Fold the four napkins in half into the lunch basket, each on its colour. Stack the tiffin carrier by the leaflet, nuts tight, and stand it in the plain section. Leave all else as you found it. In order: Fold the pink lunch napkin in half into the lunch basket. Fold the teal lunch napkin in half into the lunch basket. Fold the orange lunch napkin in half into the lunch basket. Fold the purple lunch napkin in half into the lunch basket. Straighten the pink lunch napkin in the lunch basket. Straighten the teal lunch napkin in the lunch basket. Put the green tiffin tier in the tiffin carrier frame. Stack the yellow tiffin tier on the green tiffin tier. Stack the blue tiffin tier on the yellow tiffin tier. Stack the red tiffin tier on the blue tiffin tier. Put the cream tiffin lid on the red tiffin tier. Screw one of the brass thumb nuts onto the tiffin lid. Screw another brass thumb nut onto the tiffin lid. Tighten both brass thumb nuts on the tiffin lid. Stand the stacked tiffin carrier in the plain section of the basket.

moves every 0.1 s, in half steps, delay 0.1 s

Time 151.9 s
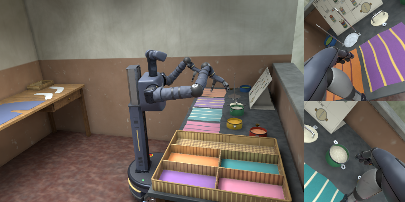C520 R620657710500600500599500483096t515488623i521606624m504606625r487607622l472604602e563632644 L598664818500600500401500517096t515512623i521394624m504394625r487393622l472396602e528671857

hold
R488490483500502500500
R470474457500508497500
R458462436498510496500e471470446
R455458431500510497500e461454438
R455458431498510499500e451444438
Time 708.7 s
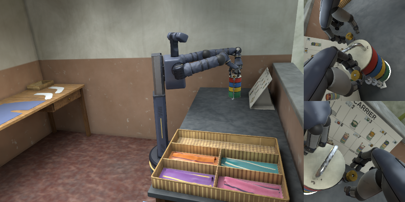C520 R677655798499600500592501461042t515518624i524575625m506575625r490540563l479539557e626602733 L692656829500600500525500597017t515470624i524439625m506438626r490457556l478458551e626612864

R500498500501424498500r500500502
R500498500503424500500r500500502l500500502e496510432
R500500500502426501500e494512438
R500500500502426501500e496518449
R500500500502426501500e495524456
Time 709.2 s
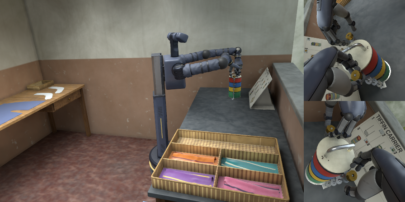C520 R677655798499600499596501529042t515518624i524575625m506575625r490540566l479539559e626604716 L692656829500600500525500597017t515470624i524439625m506438626r490457556l478458551e626612864

R500500500502426501500e496528465
R503500500502426501500e498532476
R503500500503424500500e502534491
R500502500502424501500
R500500500500426500500
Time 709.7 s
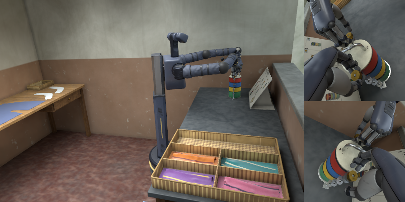C520 R677655798499600500555501584042t515518624i524575625m506575625r490540566l479539560e626612708 L692656829500600500525500597017t515470624i524439625m506438625r490457556l478458551e626612864

R500500500500424500500
R500500500501424498500
R502500501501424498500
R502502501500424500500e507498580
R500500503500442500500
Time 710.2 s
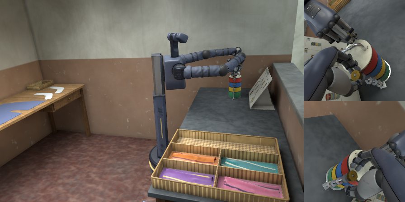C520 R678655798499600500488500599042t515518624i524575625m506575625r490540566l479539560e628620719 L692656829500600500525500597017t515470624i524439625m506438625r490457556l478458551e626612864

R499500502500472500500
hold
hold
hold
hold
Lt499482494
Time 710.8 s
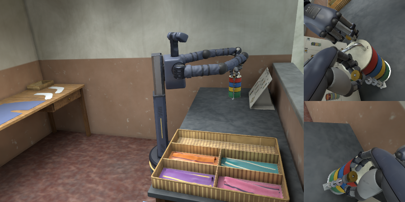C520 R677655798499600500469500595042t515518624i524575625m506575625r490540566l479539560e628618728 L692656829500600500525500597017t515470624i524439625m506438626r490457556l478458551e626611864

R503500500
hold
hold
hold
Rt500505500i500495500m500496500
hold
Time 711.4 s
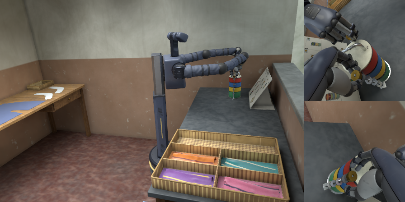C520 R678655798499600500469500595042t515518624i524575625m506575625r490540566l479539560e628618729 L692656829500600500525500597017t515470624i524439625m506438626r490457556l478458551e626611864

Rt500505500i500495500m500496500
Rt500504500i500495500m500496500
Rt500504500i500495500m500496500
Rt500504500i500495500m500496500
Rt500505500i500495500m500496500
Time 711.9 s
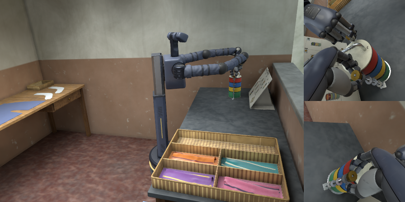C520 R678655798499600500469500595027t515525625i524566625m506568625r490540566l479539560e628618729 L692656829500600500525500597017t515470624i524439625m506438626r490457556l478458551e626611864

Rt500505500i500495500m500496500
Rt500505500i500495500m500496500
Rt500499500i499500500m500496501
R500500500500514500500t500503499i499498499m501500500
R500502500500540500500t500509497i499495498m500498498r500500499l500500499
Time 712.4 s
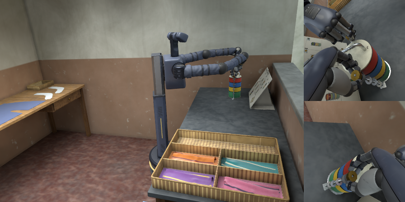C520 R678655798499600500470500595021t515528625i524563626m506563626r490540566l479539560e628618729 L692656829500600500525500597017t515470624i524439625m506438626r490457556l478458551e626611864

R501502498500560500500t501515496i499493498m500496497r500500497l501500497
R501500498500568500500t501512497i499494499m500496498e495492431
R500500500500568500500m500496499r500500497e492478441
R500500500500568500500t502510498r500500497l500500497
R500500500500568500500i499494498
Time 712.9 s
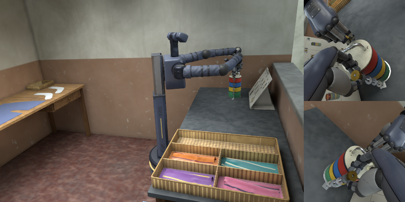C520 R678655798499600500526501597018t514530624i524562626m506564625r490540562l479539557e627617713 L692656829500600500525500597017t514470624i524439625m506438626r490457556l478458551e626611864

R500500500500568500500r500500497
R501500498500568500500t503512497i499493498m500495498r500501497l500501498
R501502498500568500500t503514496i498492498m500494498l500501498
R501502498500568500500r500501497l500501498e500462517
R500502500499568502500t502510497i498494498m500497499l500501498e500462527
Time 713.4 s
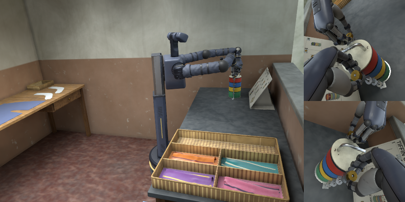C520 R678655798499600500578500563017t515530624i525562626m506563625r490541558l479540553e625609709 L692656829500600500525500597017t514470624i524439625m506438626r490457556l478458551e626611864

R500502500499568502500r500501498
R500500500498568499500l500501499
R500500500498568499500r499502499
R500500500499568502500
R500502500499568502500e501486561
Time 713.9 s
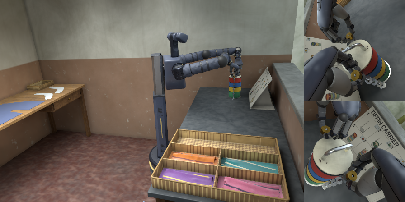C520 R678655798499600500600501505018t515530624i524563626m506563625r490543556l478541551e626602718 L692656829500600500525500597017t514470624i524439625m506438626r490457556l478458551e626612864

R500502500498568499500e500488563
R500500500498566499500e499496564
R500500500500566500500e500516563
R498500499499552502500e500526550
R498502499499526502500e501518526
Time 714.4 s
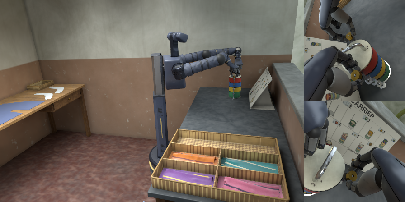C520 R677655798499600500585501447018t515530624i524563625m506563625r490543556l478542551e626601735 L692656829500600500525500597017t514470624i524439625m506438626r490457556l478458551e626612864

hold
Rt501511497i499493498m499496498 Li498509497m500511495
Rt501513497i499492498m499495498
Rt501506498i499496499m500498499
Rt500499500i499500500m501501500
Rt500498500i499502500m501502501
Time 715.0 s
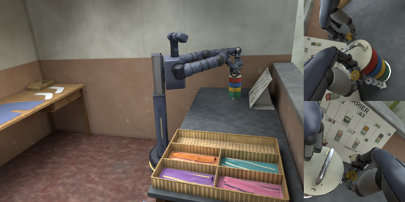C520 R677655798499600500581501441018t516530624i525563626m506563624r490543556l478542551e626603738 L692656829500600500525500597017t514470624i523439625m506438625r490457556l478458551e626612864

Rt500497500i500503500m500504501
R500500500t500497500i500504500m500505500
Rt500493500i500508500m500508500r500499502l500499501
Rt499491500i500510500m500508500r501496503l501497503
Ri500507499m500506500r500499505l501498505
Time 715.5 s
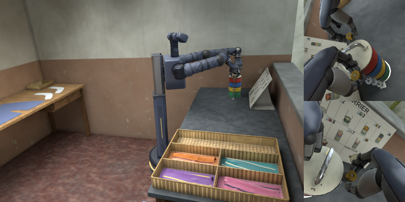C520 R677655798499600500581501442032t516524624i524570626m506570625r490542557l478541551e626603738 L692656829500600500525500597017t514470624i523439625m506438625r490457556l478458551e626612864

Rr500499503
Rr500501505
Rm500501500r500499505l500501503
hold
R500500500500484500500r500500502l500500502
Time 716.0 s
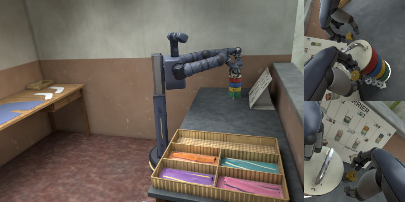C520 R677655798499600500581501442042t515518624i524575625m506575625r490540564l479540557e626603738 L692656829500600500525500597017t514470624i523439625m506438625r490457556l478458551e626612864

R500500500500454500500r500500501l500500501
R501500498500432500500
R501500498502426501500l500500501e501500426
R501500498503426500500e499502429
R500500500503426500500e498510433
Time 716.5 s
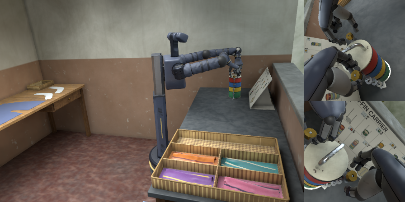C520 R678655798499600499599501488043t515518624i524576625m506575625r490540566l478540559e627603726 L692656829500600500525500597017t514470624i523439625m506438625r490457556l478458551e626612864

R500500500502424501500l501499501e496518439
R501500498502424501500e495520446
R501500498502426501500
R502500501503426500500
R502500501503426500500
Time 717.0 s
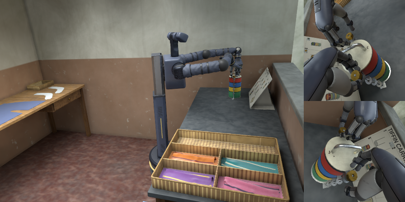C520 R678655798499600499584501554043t515518624i524576625m506575625r490540566l479539560e626608711 L692656829500600500525500597017t514470624i523439625m506438625r490457556l478458551e626611864

R500500500500426500500
R500500500500424500500
R500500500502424501500
R500500500502424501500
R500500500501424498500
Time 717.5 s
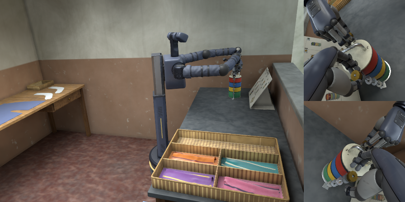C520 R678655798499600500530501596043t515518624i524576625m506575625r490540566l479539560e627617711 L692656829500600500525500597017t514470624i523439625m506438625r490457556l478458551e626611864

R502500501501424498500
R502500501500426500500
R500500500500442500500
R500500500500470500500
hold
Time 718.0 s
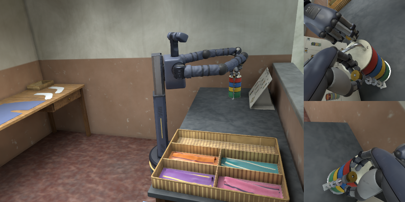C520 R678655798499600500470499595043t515518624i524576625m506575625r490540566l479539560e628620727 L692656829500600500525500597017t514470624i523439625m506438625r490457556l478458551e626611864

hold
hold
R501500498
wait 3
Rt500505500i499496500m500496500
Lt501482494
Rt500505500m500496500
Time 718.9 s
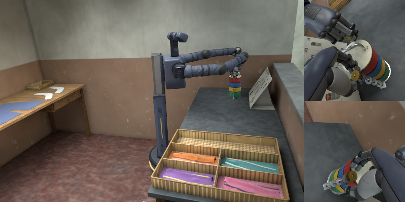C520 R678655798499600500469500595039t515520624i524574625m506573625r490540566l479539560e628619729 L692656829500600500525500597017t514470624i523439625m506438625r490457556l478458551e626611864

Rt500504500i500497500m500496500
Rt500504500i500497500m500496500
Rt500504500i500497500m500496500
Rt500504500i500497500m500496500
Rt500504500i500497501m500496501
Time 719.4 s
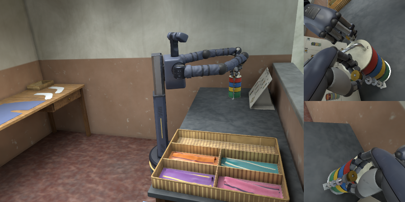C520 R678655798499600500469500595027t515526624i523569625m506567625r490540566l479539560e628619729 L692656829500600500525500597017t515470624i523439625m506438625r490457556l478458551e626611864

Rt500504500i500497501m500496501
Rt500504500i500496500m500495500
Rt500499500i500494500m500499500
Ri500494500m500500499
R501502498500516500500t500503499i500499500m500497499e501498476
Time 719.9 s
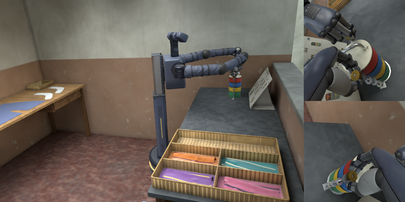C520 R678655798499600500469500595021t515528625i524564626m506564626r490540566l479539560e628619729 L692656829500600500525500597017t515470624i523439625m506438625r490457556l478458551e626611864

R501502498498542499500t500509498i500498498m500494498r500500499l500500499e499500442
R501500496498560499500t501514497i499496498m500493498r500500497l500500497e495500426
R501500496500568500500t501516496i499493498m499491497l501500497e493494430
R501500498500568500500t502514496m499490496r500500497
R501500498501568498500i499492498r500500497l501501497
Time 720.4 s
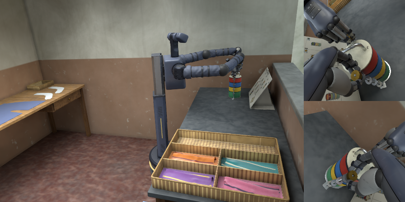C520 R678655798499600499513501599018t515531624i524563625m506564626r490540563l479539557e627618716 L692656829500600500525500597017t515470624i523439625m506438625r490457556l478458551e626612864

R501500498501568498500t501513496
R501500498500568500500r500500497
R501500498500568500500r500500497l500500498
R501500498500568500500e496458502
R501500498500568500500m500493497r500501497l500500498
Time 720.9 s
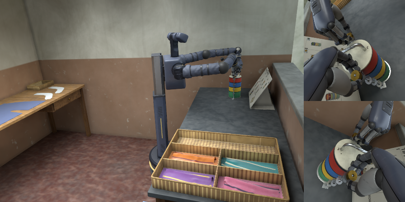C520 R678655798499600500569501573017t516531624i525563626m506562625r490540559l479540554e626612708 L692656829500600500525500597017t515470624i523439625m506438625r490457556l478458551e626612864

R500500500500568500500
R500500500500568500500
R501500498499568502500r499501499l500501499
R501500498497568500500
R501500498498568499500e505480556
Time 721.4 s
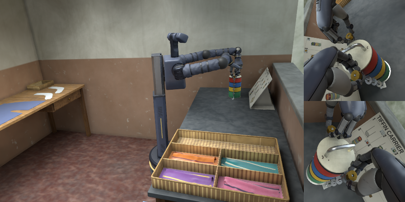C520 R678655798499600500598501518017t515531624i525563625m506562625r490541557l479540552e626604715 L692656829500600500525500597017t515470624i523439625m506438625r490457556l478458551e626612864

R501500498498568499500t501514496r500502499l500501499e503482560
R501500498500568500500e502490564
R501500498500568500500e498498566
R501500498499568502500e499516567
R501500498499552502500e501526551
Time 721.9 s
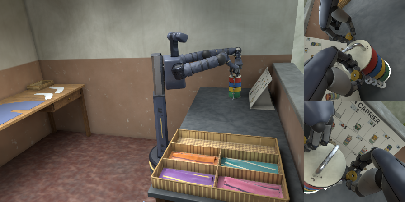C520 R678655798500600500590500457017t515530624i525562625m506561625r490543556l478542551e626601731 L692656829500600500525500597017t515470624i523439625m506438625r490457556l478458551e626612864

R501502498500526500500e502518524
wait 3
Rt501512496i498495498m500495498
Rt500505499i499498499m500498499
Rt500499500i500501500m500501500
Rt500498500i500502500m500502500
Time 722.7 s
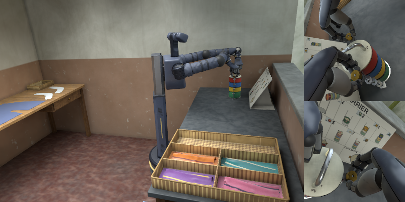C520 R678655798500600500581500441017t515529624i524562625m506561625r490543556l478542551e627605737 L692656829500600500525500597017t515470624i523439625m506438625r490457556l478458551e626612864

Rt500497500i500503500m500504500
Rt500497500i500504500m500505500
Rt500490499i500511500m500511500r500499502l500499501
R499500502t500492499m500510500r500498506l501498505
Rt500494500r500498504l500499504
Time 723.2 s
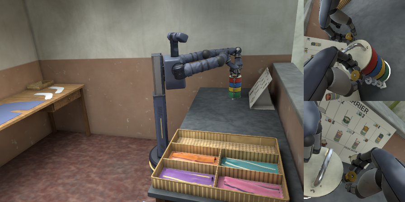C520 R678655797499600500581500441030t515524625i524568625m506568625r490543556l478541551e627605737 L692656829500600500525500597017t515470624i523439625m506438625r490457556l478458551e626612864

Ri499502500r500497504l500499503
R500500500500496500500r500498504l500500502
R500500500500472500500t500501500
R500500500500444500500
R501498498500428500500r500501502l500500502
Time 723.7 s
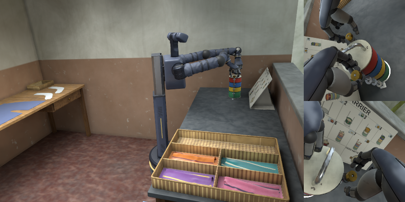C520 R678655798499600500586501448042t515518624i524575625m506575625r490539564l478540556e627604735 L692656829500600500525500597017t515470624i523439625m506437625r490457556l478458551e626612864

R500500500502424501500e499500429
R500500500502424501500
R500500500500426500500l501499502
R500500500502426501500r500500501
R500500500502426501500e495520451
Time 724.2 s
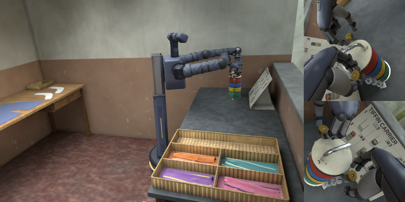C520 R678655798499600499599501514042t515518624i523575625m506575625r490540565l478539558e627606718 L692656829500600500525500597017t515470624i523439625m506438625r490457556l478458551e626612864

R503500500503426500500e496520459
R503500500503426500500
R501502498502426501500
R500502500502424501500
R502500501502424501500 Lt499482494i499508498m500512495
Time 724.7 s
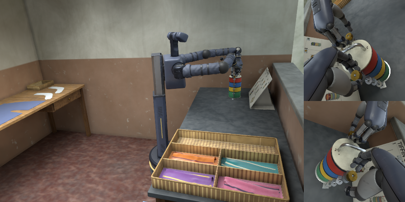C520 R678655798499600499567501574042t515518624i523575625m506575625r490540566l479539560e626612708 L692656829500600500525500597017t515470624i523439625m506438625r490457556l478458551e626611864

R502500501500424500500
R500500500500424500500
R500500500501426498500
R500500500501426498500
R500500500500428500500
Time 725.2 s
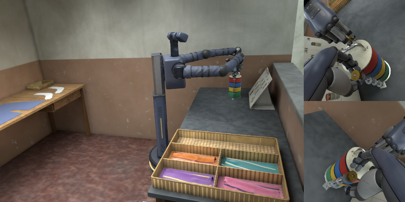C520 R678655798499600500504500600042t515518624i523575625m506575625r490540566l479539560e628620717 L692656829500600500525500597017t515470624i524439625m507438625r490457556l478458551e626611864

R500500500500452500500
hold
R501500498498496499500
hold
hold
